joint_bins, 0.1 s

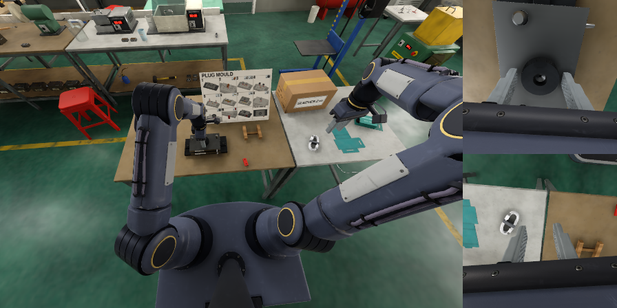R joints 13 9 -14 92 -16 70 -32, 388 -440 319, 0 0 -100, -17 99 0, 36. L joints -25 63 -25 80 4 44 97, 549 101 82, 0 0 -100, -100 3 0, 62. Torso joints 590. Base. Camera 40 -8 787, 50 -4 -87, -9 -100 0

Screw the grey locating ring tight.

128 128 128 128 128 128 128 83 128 128 128 128 128 128 128 143 128 128 128 128
